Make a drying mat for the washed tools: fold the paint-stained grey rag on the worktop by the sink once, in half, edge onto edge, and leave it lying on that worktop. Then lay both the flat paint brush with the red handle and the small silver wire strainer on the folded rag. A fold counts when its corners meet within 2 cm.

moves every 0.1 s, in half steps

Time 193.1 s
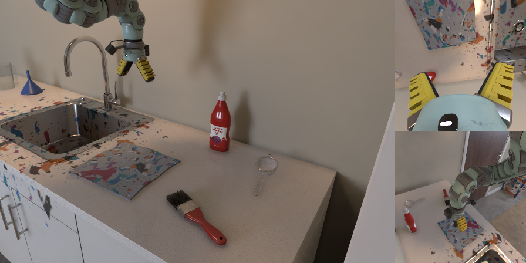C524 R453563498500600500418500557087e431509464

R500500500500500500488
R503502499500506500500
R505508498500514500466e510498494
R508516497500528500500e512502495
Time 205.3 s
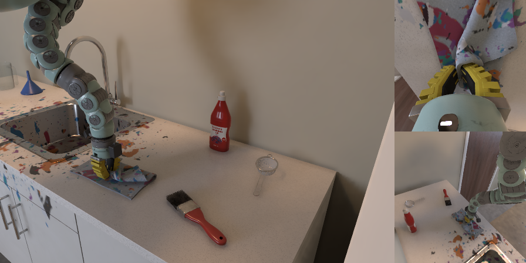C524 R437623448500600501552500585007e408542452

hold
hold
hold
hold
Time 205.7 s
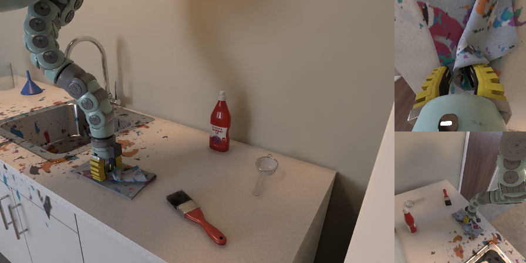C524 R437623448500600500552500585042e408542452

hold
hold
R501490498
R499478497500502500496
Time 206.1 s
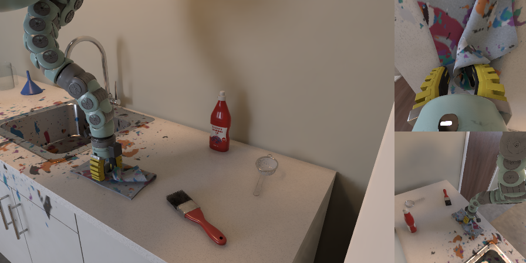C524 R437622447500600500552500585043e408542452

R500466500500510500500
R503458504500520500500
R504464509500536500490
R509476518502550501484
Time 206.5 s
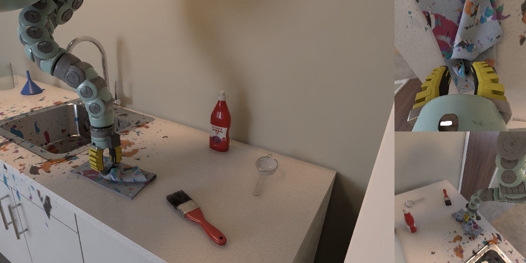C524 R438614448500600500564500577037e405537452

R509488518502560501500
R511496517500564500490
R509504518500564500500
R508506515502564501491
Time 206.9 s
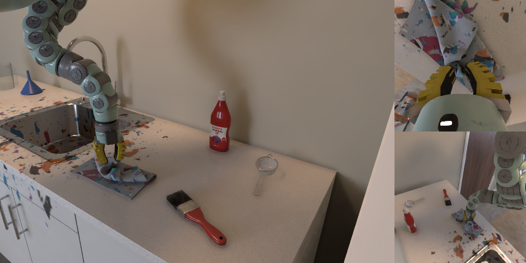C524 R440613452500600500592500540021e405540460

R508506515502564501500
R510504516500564500492
R510504516500564500500
R511504514501562498495
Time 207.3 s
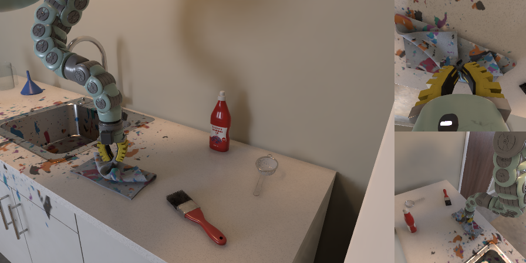C524 R442614455499600501600501492010e407545468

R511506514500560500500
R508506515500556500494
R505504512500542500500
R503502508500528500500
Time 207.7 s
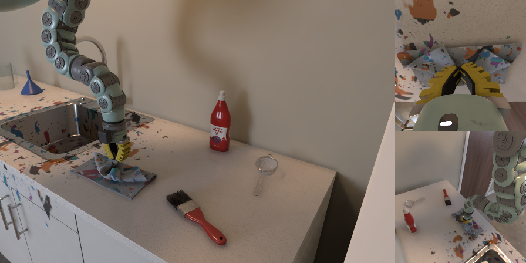C524 R443615458500600501588501453000e410548476

R503500504500514500500
hold
hold
R501508498
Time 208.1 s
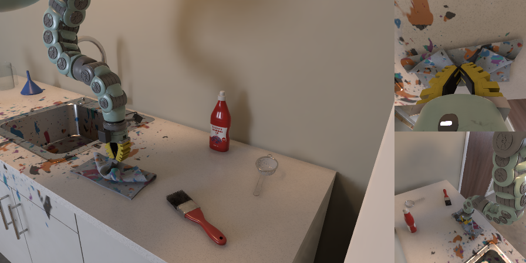C524 R444615459500600501585501448000e411548477

R504516497
R505526496
R504532497498500499514
R502528496498500499509
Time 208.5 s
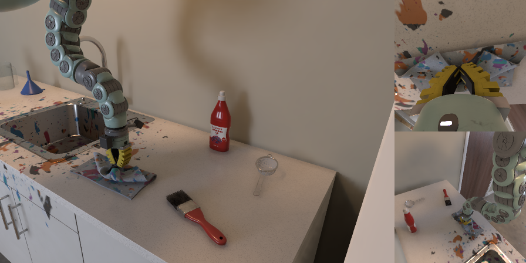C524 R444620458500600500585501448000e413550476

R503516495499500497519
R497508492
R495504493500500500529
R496500494
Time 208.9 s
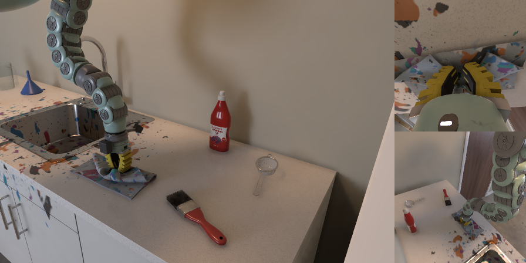C524 R444623456501600500585500448011e414551475

R496500494500500500526
R496500494
R496500491500500500519
R495502493
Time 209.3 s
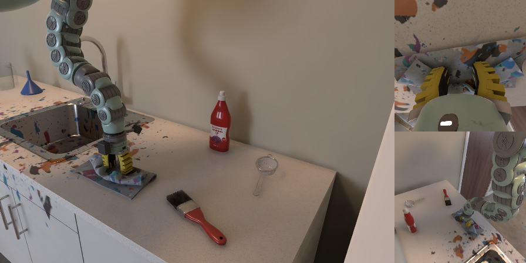C524 R443623455500600500585500448048e413551474

R495502493500500500511
R496502494
R497504492500500500510
R496506494
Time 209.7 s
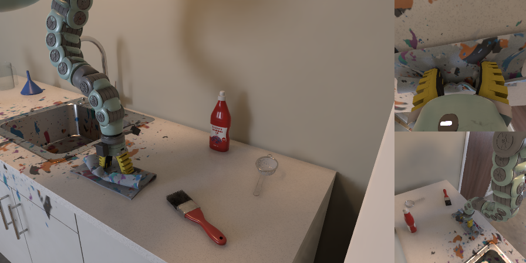C524 R443623453501600500585500448068e413551473

R494504495500500500511
R494504495
R495506493500500500509
R492504489
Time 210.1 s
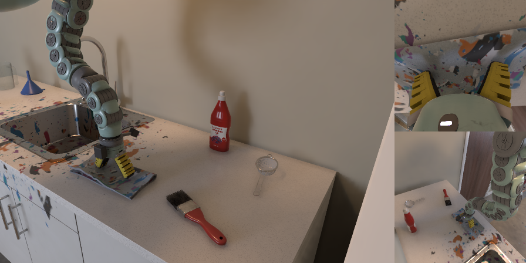C524 R442625452501600500585499448084e413551472

R489500486499500502503
R486498479
R485496472
R482490469
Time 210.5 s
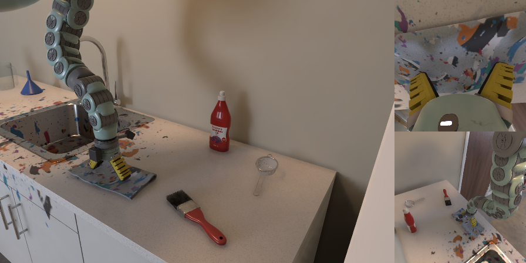C524 R439624448500600500585500448087e412550469

R482486469
R487486478
R490490484
hold
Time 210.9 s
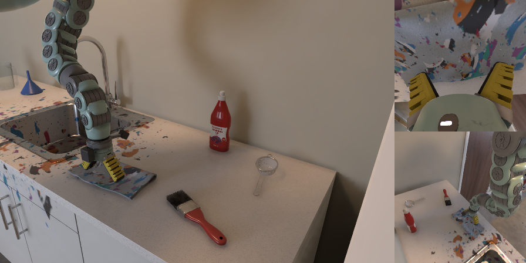C524 R436622443500600500586500448087e409548465

R499498497
hold
hold
R502490496500498500500
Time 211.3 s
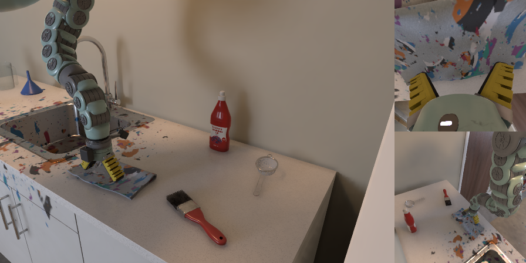C524 R436621442500600500586500448087e409548465

R511476492498494499493
R531464482496484498500
R557456473497472496489
R581452461495460497500
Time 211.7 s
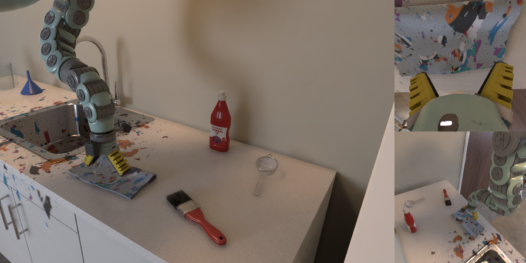C524 R442614439502600498591498459087e411546462

R593456451492452498500
R597458451492448498500
R600456450490448497500
R599456452489448499500
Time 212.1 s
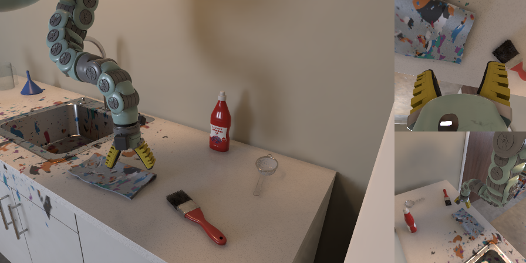C524 R463605428505600493600494496077e426542451

R600454450489448499500
R598454449489450499500
R594456452488450501500
R593458455487450503500
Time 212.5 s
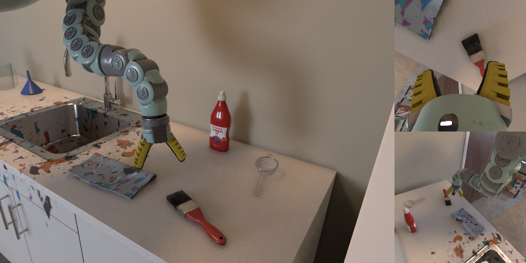C524 R484595417509599488594495534077e444536443

R587460457487454503500
R565468466490466502500
R540480478493478501500
R516492490496490500500
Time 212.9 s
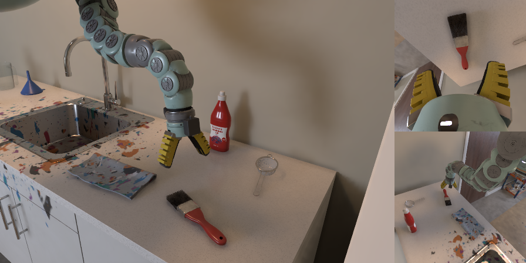C524 R499589410512598484582499558077e459530440

hold
R498502499
hold
hold
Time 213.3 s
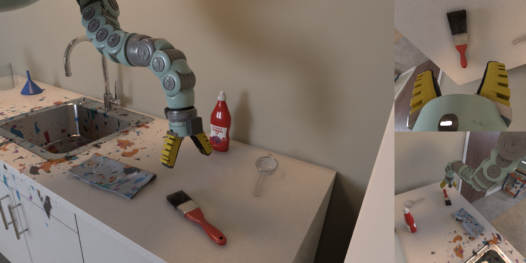C524 R500588410512598483581500559077e459530440

R499508502
R500524500e504516502
R500540500e502536501
R497552501e500550500
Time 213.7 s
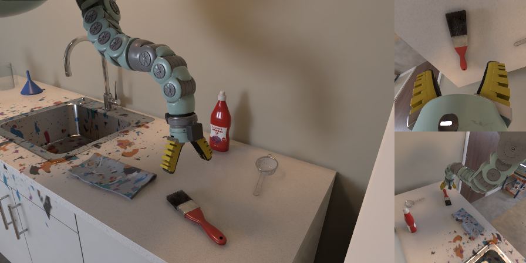C524 R500592410512598483581500559077e460533440

R498552499e502550501
R500546500e500546500
R501542498e500546500
R500544500e500546500
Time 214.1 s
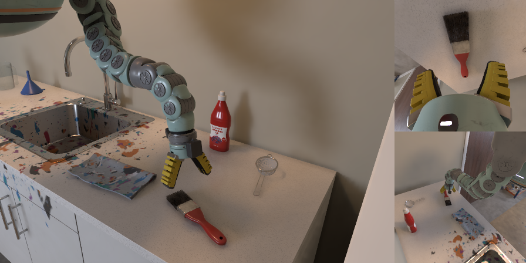C524 R500604410512598483581500559077e460544441

R498538499e496544498
R500522500e495534497
Re496516498
hold
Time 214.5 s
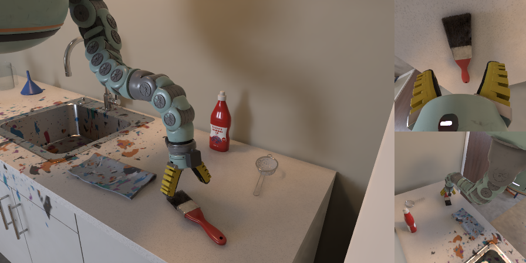C524 R499609410512598483581500559077e459551440

hold
hold
hold
R501512503
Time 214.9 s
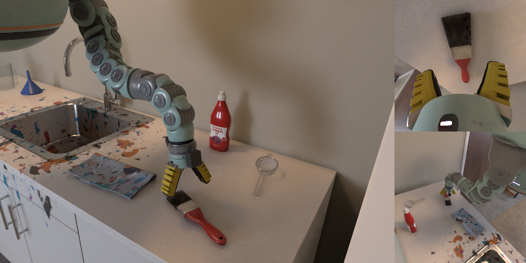C524 R500609410512598483581500559077e459551440

R503526504
R504542506
R502552505
R504550502
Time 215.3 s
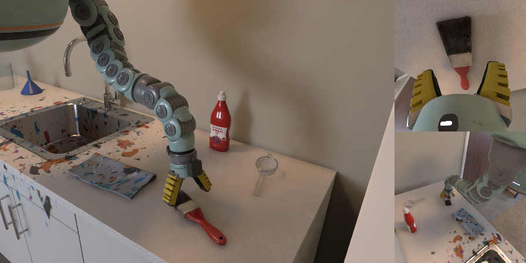C524 R500616410512598484581500559077e463553442

R507540499
R505526498
R503514499
hold
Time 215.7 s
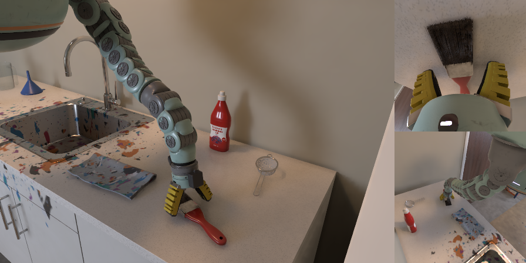C524 R501624410512598484581500558077e469552444

hold
R501500498500500500460
R500500500500500500460
R500500500500500500460
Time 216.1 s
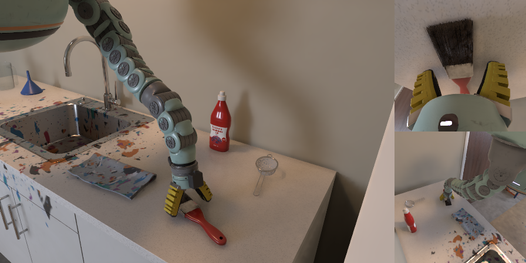C524 R501625410512598483581500559077e469552444

hold
R501500498500500500460
R500500500500500500460
R500500500500500500460
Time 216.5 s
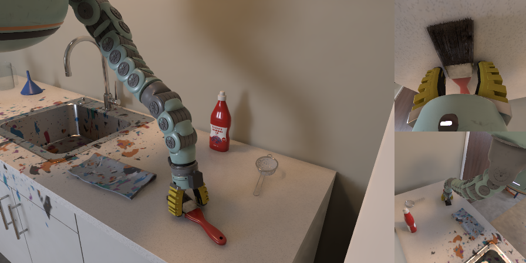C524 R501625410512598483581500559053e469552444

R500500500500500500460
R500500500500500500490
R500502500500500500490
R500502500500500500490
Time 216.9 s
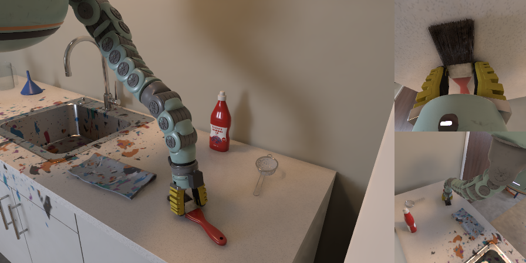C524 R501624410513598483581500559046e469552444

R497502501500500500490
R497502501500500500490
R500502500500500500490
R500502500500500500490
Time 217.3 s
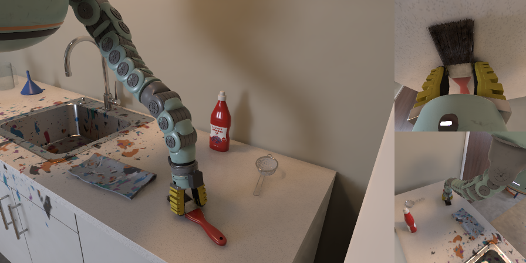C524 R501624410512598483581500559045e469552444

R499504502500500500490
R499504502502500501490
R499502502502500501490
R499504502500500500490
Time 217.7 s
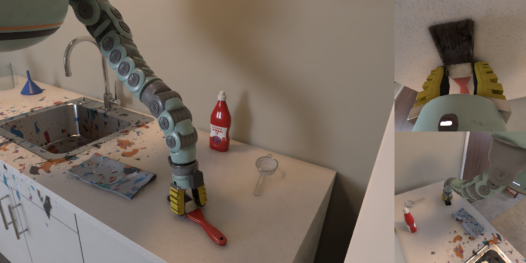C524 R501624410512598483581500558045e469552443

R499504502500500500490
R499504502500500500490
R499504502500500500490
R499498502e502496501
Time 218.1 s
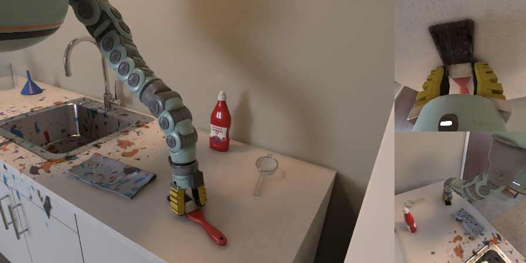C524 R501624410512598483581500558045e469552444

R499486502e502482501
R500468500e500466500
R500452500e496458500
R500448500e491458500
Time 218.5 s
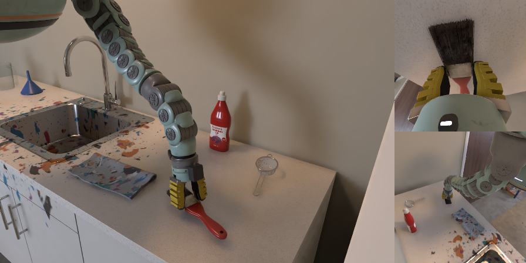C524 R501618410512598483581500559045e469546444

R500452500e494458499
R501462498e504456500
R500478500e511464501
hold
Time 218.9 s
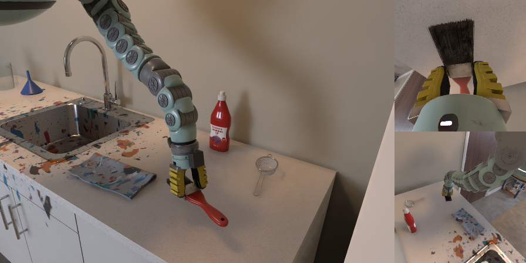C524 R501610410512598483581500558045e469537444

hold
hold
hold
hold
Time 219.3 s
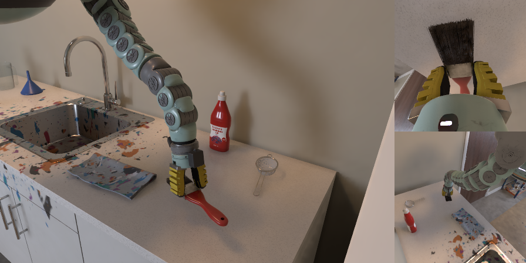C524 R501610410512598483581500558045e469537444

R486498506500498500500
R471496512500496500500
R453498521500492500500
R449498525501490498500
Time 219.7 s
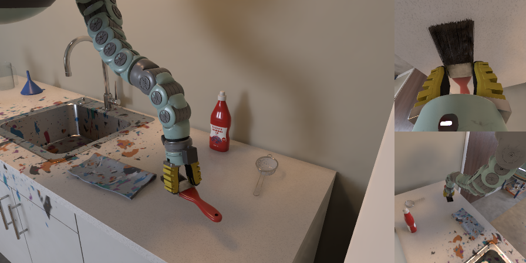C524 R496609413513598483579500561045e458541444

R440500530503490499500
R432498532502490501500
R420498538500488500500
R411500542500486500500
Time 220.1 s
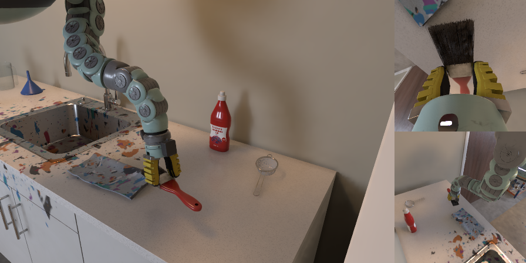C524 R481608420514598484574500568044e438544444

R405502546502484501500
R403504549502484501500
R400504550502484501500
R400504550502484501500
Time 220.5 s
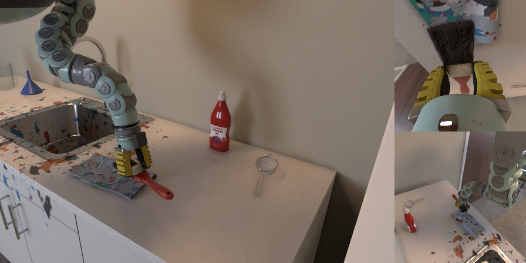C524 R461608431516598486565501576044e416542448

R398504551502484501500e407482549
R398502549500484500490e411486569
R400502550500484500470e421482576
R413510543502486501500e439484566
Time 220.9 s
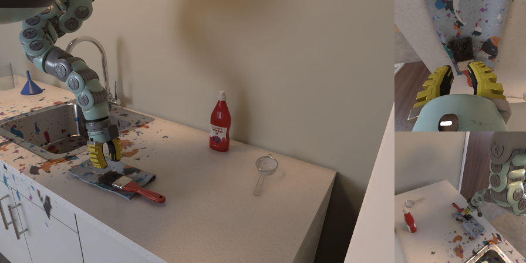C524 R439608441517598488555500583030e397537461

R453510525e469494538
R486504506500498500500
hold
R500500500
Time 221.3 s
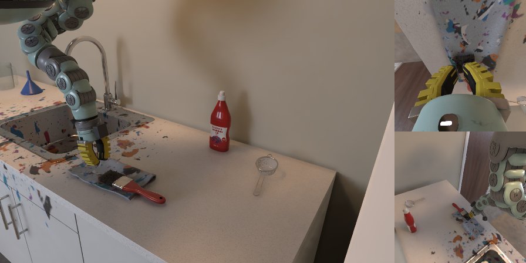C524 R434609444518598489552500585013e393537466

hold
hold
R513502493501500503524e513516502
R531504484504500506540e530532498
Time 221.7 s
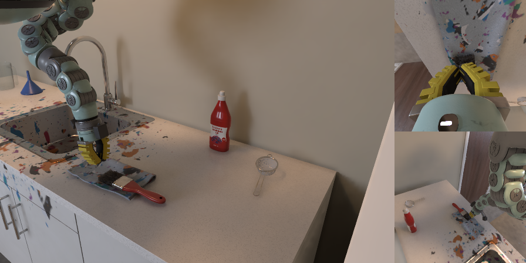C524 R434609444517598489553500585000e394538466

R557506473506498510540e559544472
R576508462509496514540e585542449
R592508457511496514540
R594508456511498517540
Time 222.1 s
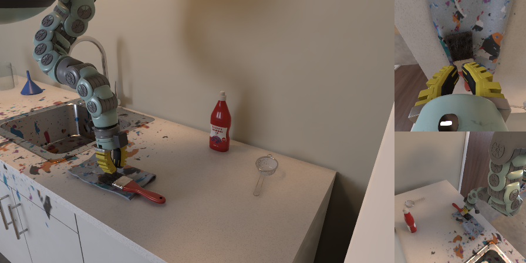C524 R449611436508600495551500586014e411547457

R592506457511498517537
R585504461508498515500
R564502472505498512500
R541500481504498506500
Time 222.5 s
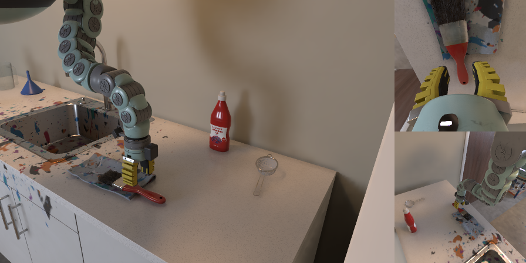C524 R466613428498600501550500587044e435548447

R519500489503498504500
hold
hold
hold
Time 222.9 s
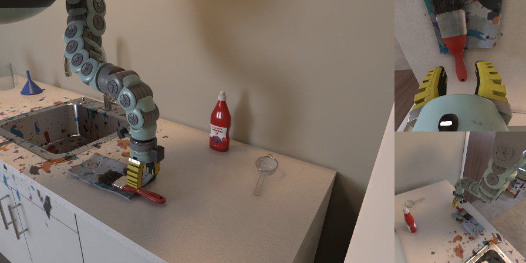C524 R469613426495600503549500587052e439548446

R501510498498500499497
R501520498498500499495
R502532496
R500542496
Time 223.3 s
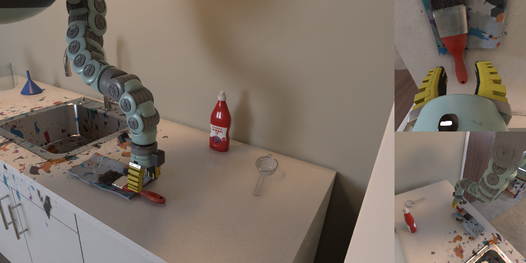C524 R470616426496600502549500587052e441549446

R500540500
R498532504
R499522502
R498514499
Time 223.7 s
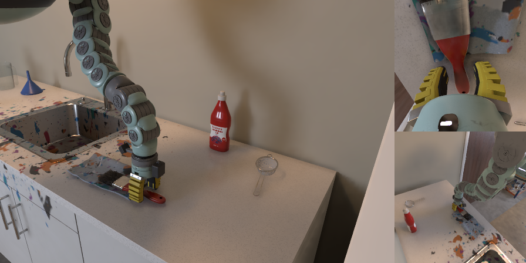C524 R470625426496600503549500587049e445550447

hold
hold
R499500502499502502460
R499500502499502502460
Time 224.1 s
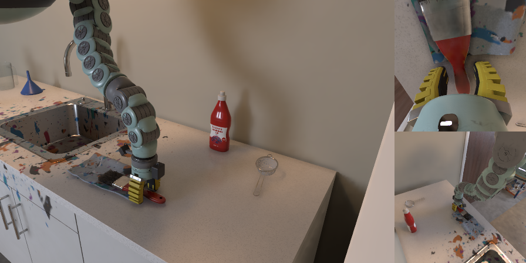C524 R469625426495600502549501587049e446551447

R500500500500500500460
hold
R500500500500500500460
R500500500500500500461
